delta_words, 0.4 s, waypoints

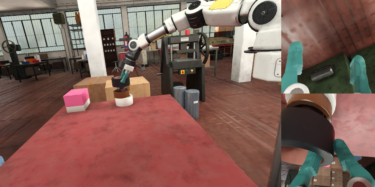R -115 169 848, -47 88 2, 33 19 -92, 16. L 242 8 58, 0 100 0, 77 0 -64, 72. Camera 325, -2 29 96, 100 9 0

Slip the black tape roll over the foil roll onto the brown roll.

R left 1 down 13 away 2 tipaway 0 close 16 L right 0 tipaway 0
